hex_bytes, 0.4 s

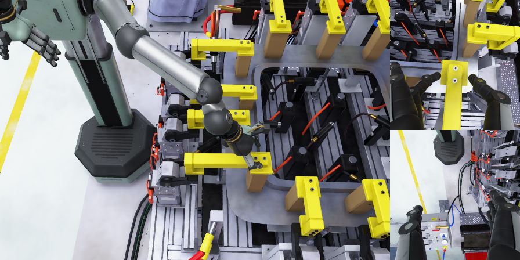R -489 727 679, 0 100 0, 100 0 -3, 126, tips 0 -75 145, 23 74 147, 0 74 147, -23 74 147. L 194 920 449, 58 82 -2, -3 -1 -100, 54, tips 0 36 145, 23 -101 131, 0 -36 146, -23 -101 131. Camera 2180, 0 86 50, 100 0 0

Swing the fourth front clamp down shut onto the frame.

8017FC80080080080000080080080080080080080080080080080080080275A5C07F877D7FE7C78008297FB8007F07FA8007D37FF8007F07FA
